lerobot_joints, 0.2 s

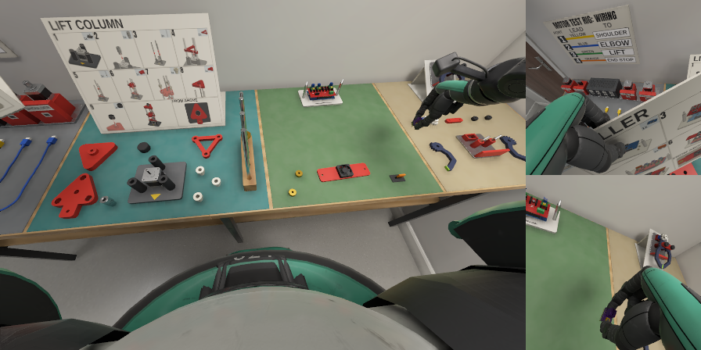R joints 43 107 -49 123 63 -53 63, 417 -458 984, 0 0 -100, 89 -46 0, 7, tips 15 31 124, 16 61 125, 7 44 66, -10 40 58, -21 40 53. L joints 124 80 -55 65 66 -115 18, 343 627 1323, 7 -27 -96, -79 -60 11, 0, tips 15 -35 124, 20 -48 125, 4 -48 124, -13 -48 123, -28 -49 109. Torso joints 278. Base. Head -6 56. Camera 107 -6 1315, 49 -6 -87, -10 -99 1
{"right_j1.pos": 43.3, "right_j2.pos": 107.3, "right_j3.pos": -49.1, "right_j4.pos": 123.1, "right_j5.pos": 62.6, "right_j6.pos": -52.9, "right_j7.pos": 62.9, "right_grip.pos": 7, "right_thumb_x.pos": 15.0, "right_thumb_y.pos": 30.6, "right_thumb_z.pos": 123.8, "right_index_x.pos": 15.5, "right_index_y.pos": 60.5, "right_index_z.pos": 125.4, "right_middle_x.pos": 6.5, "right_middle_y.pos": 44.0, "right_middle_z.pos": 66.4, "right_ring_x.pos": -9.8, "right_ring_y.pos": 40.1, "right_ring_z.pos": 58.4, "right_little_x.pos": -21.2, "right_little_y.pos": 39.6, "right_little_z.pos": 52.7, "left_j1.pos": 123.9, "left_j2.pos": 80.3, "left_j3.pos": -54.6, "left_j4.pos": 65.4, "left_j5.pos": 66.3, "left_j6.pos": -115.0, "left_j7.pos": 17.6, "left_grip.pos": 0, "left_thumb_x.pos": 15.0, "left_thumb_y.pos": -35.4, "left_thumb_z.pos": 124.1, "left_index_x.pos": 20.2, "left_index_y.pos": -47.9, "left_index_z.pos": 124.8, "left_middle_x.pos": 4.0, "left_middle_y.pos": -48.2, "left_middle_z.pos": 124.0, "left_ring_x.pos": -12.9, "left_ring_y.pos": -48.1, "left_ring_z.pos": 122.8, "left_little_x.pos": -27.5, "left_little_y.pos": -49.2, "left_little_z.pos": 109.3, "t1.pos": 278.2, "forward.pos": 0.0, "left.pos": 0.0, "turn_left.pos": 0.0, "pan.pos": -5.8, "tilt.pos": 55.6}

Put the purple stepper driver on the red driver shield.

{"right_j1.pos": 42.7, "right_j2.pos": 91.6, "right_j3.pos": -40.7, "right_j4.pos": 115.6, "right_j5.pos": 60.2, "right_j6.pos": -62.7, "right_j7.pos": 54.8, "right_grip.pos": 0, "right_thumb_x.pos": 15.9, "right_thumb_y.pos": 41.8, "right_thumb_z.pos": 120.5, "right_index_x.pos": 17.5, "right_index_y.pos": 48.6, "right_index_z.pos": 121.4, "right_middle_x.pos": 6.5, "right_middle_y.pos": 44.0, "right_middle_z.pos": 63.4, "right_ring_x.pos": -9.9, "right_ring_y.pos": 40.9, "right_ring_z.pos": 57.1, "right_little_x.pos": -21.2, "right_little_y.pos": 40.6, "right_little_z.pos": 51.7, "left_j1.pos": 124.1, "left_j2.pos": 80.2, "left_j3.pos": -54.5, "left_j4.pos": 65.2, "left_j5.pos": 66.2, "left_j6.pos": -115.2, "left_j7.pos": 17.5, "left_grip.pos": 0, "left_thumb_x.pos": 16.3, "left_thumb_y.pos": -56.7, "left_thumb_z.pos": 116.0, "left_index_x.pos": 19.2, "left_index_y.pos": -31.3, "left_index_z.pos": 116.6, "left_middle_x.pos": 4.5, "left_middle_y.pos": -43.5, "left_middle_z.pos": 121.6, "left_ring_x.pos": -12.2, "left_ring_y.pos": -46.3, "left_ring_z.pos": 121.9, "left_little_x.pos": -27.5, "left_little_y.pos": -49.8, "left_little_z.pos": 109.2, "t1.pos": 278.1, "forward.pos": 0.1, "left.pos": -0.1, "turn_left.pos": 0.0, "pan.pos": -5.8, "tilt.pos": 55.6}
